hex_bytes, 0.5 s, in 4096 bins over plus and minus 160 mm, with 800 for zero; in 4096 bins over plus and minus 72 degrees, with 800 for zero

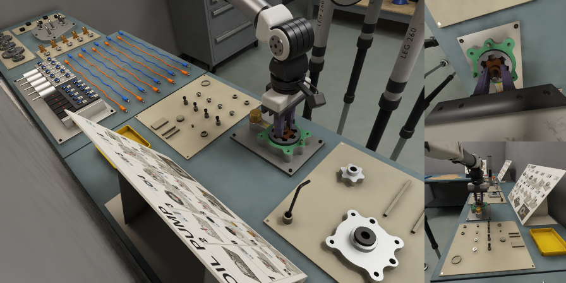R 114 471 491, 0 100 0, -74 0 -68, 24. Base. Camera 527, -9 71 70, 99 13 0

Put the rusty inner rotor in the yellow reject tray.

7FA8037C0800800800D8F800800800
